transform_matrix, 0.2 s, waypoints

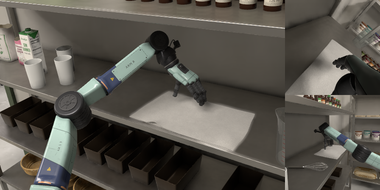R 562 397 46, 2 2 -100, 74 -67 1, 96, tips 15 -12 123, 21 106 124, 4 105 126, -13 107 122, -28 105 102. Camera 245 -662 640, 12 88 -46, 98 -17 -8
matrix: 0.672 0.740 0.024 0.562 0.740 -0.673 0.016 0.397 0.028 0.007 -1.000 0.046; gripper: 0.096; thumb: 0.015 -0.012 0.123; index: 0.021 0.106 0.124; middle: 0.004 0.105 0.126; ring: -0.013 0.107 0.122; little: -0.028 0.105 0.102

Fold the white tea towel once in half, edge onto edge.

matrix: 0.646 0.763 0.014 0.494 0.763 -0.646 -0.007 0.386 0.003 0.015 -1.000 0.056; middle: 0.004 0.106 0.125; ring: -0.013 0.107 0.121; little: -0.028 0.104 0.102
